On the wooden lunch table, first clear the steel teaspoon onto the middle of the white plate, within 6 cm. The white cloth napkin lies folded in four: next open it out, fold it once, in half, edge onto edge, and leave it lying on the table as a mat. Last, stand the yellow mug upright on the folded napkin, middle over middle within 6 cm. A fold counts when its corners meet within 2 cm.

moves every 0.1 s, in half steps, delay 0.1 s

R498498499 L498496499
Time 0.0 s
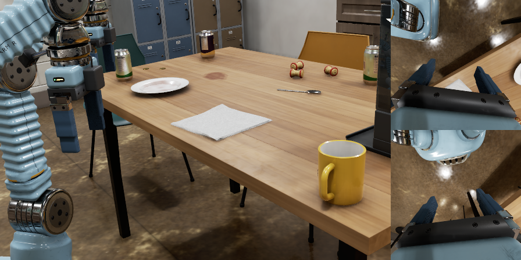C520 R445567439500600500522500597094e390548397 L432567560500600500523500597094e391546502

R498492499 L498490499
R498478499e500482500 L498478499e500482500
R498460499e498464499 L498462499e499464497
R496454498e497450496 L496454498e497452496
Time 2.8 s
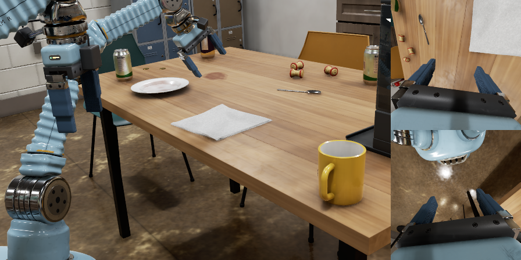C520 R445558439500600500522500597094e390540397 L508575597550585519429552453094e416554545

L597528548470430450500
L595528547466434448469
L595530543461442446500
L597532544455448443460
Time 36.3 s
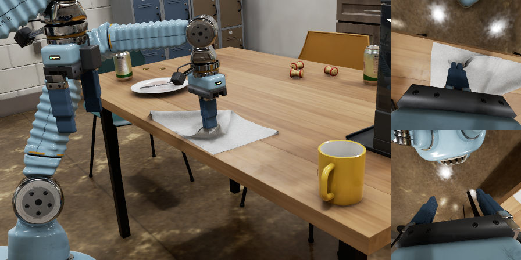C520 R445558439500600500522500597094e390539397 L500596522500600500447500585002e420547529

L525410585509432482500
L527412586509432482500
L524414587510432480500
L524416589509430478500
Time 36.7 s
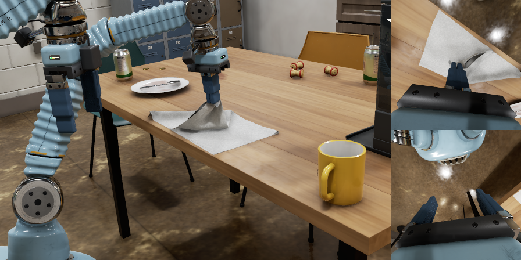C520 R445558439500600500522500597094e390539397 L505580538510599507416504554002e425549529

L522420588508434468500
L522422588508438459500
L518424591507442452500
L519428593508442450500
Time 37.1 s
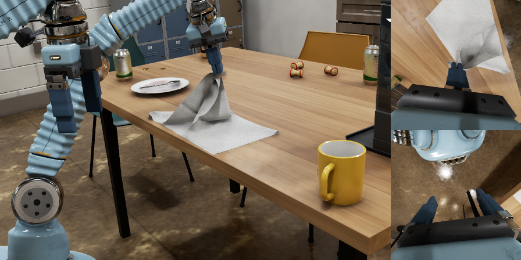C520 R445558439500600500522500597094e390539397 L509567554523596517404520519002e428550530

L519438593506442449500
L521450594505442451500
L522470597498440452500
L524490601490440454500
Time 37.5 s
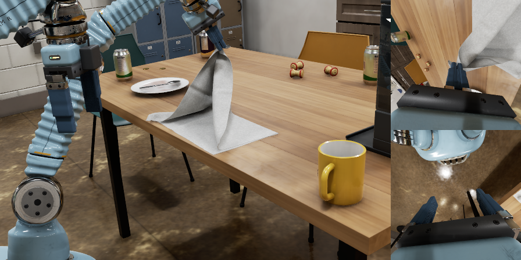C520 R445558439500600500522500597094e390539397 L513556572542584534415550483002e425550531

L531516602482440457500
L533536601478442459500
L533552601477440458500
L528556598478442459500e518526534
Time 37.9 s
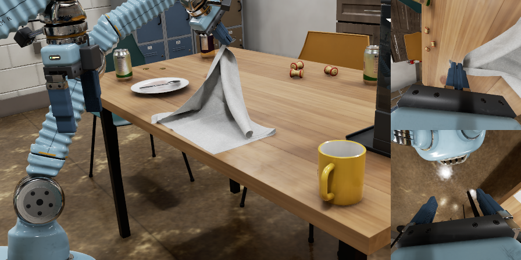C520 R445558439500600500522500597094e390539397 L519558591549575544446566448002e428553535

L522556584481452467500
L517556572482464475500
L512554560483472480500
L507554556486476484500
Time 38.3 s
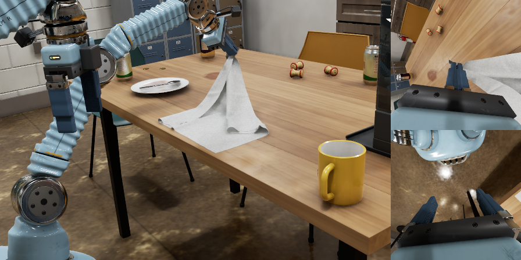C520 R445558439500600500522500597094e389539397 L525571610550571550484564425002e432559542

L505556552487478486500
L505556550485478485500
L505558550485478485500
L504558549485478485500
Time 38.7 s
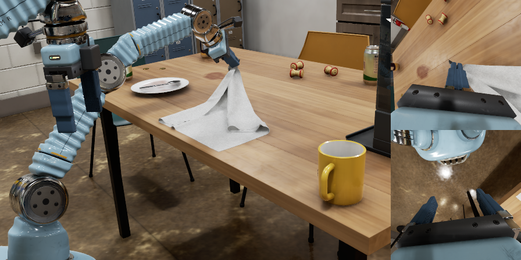C520 R445558439500600500522500597094e389539397 L526581619549571550500558418002e435563545

L504556549487480486500
L504556549487478486500
L504556549485478485500
L503552547487480486500
